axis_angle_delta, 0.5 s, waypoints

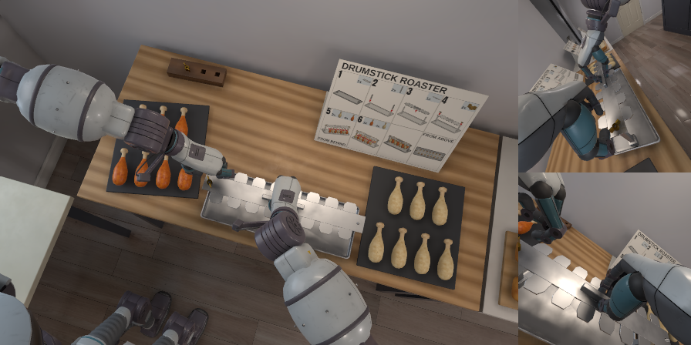R 573 -290 178, 4 -3 -100, 99 13 3, 6, tips 21 45 152, 33 71 154, 10 71 154. L 558 -76 199, 0 0 -100, -28 96 0, 18, tips 24 -33 133, 25 -89 135, 9 -54 93. Base. Camera 345 -316 1216, 26 11 -96, 40 -92 0

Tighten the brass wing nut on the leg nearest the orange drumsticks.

right position: 0.1 -0.1 -1.5; rotation: -0.50 0.48 -0.72 0.8; gripper: 0.0; thumb: 0.3 2.3 -0.8; index: -0.1 -1.0 -0.4; middle: -0.2 -1.3 -0.6
left position: 0.1 0.0 -0.1; rotation: 0.34 0.94 0.01 0.1; gripper: 1.1; thumb: 0.0 -0.2 0.0; index: 0.2 1.1 0.0; middle: 0.0 0.0 0.1
base: 0.0 -0.1 0.0
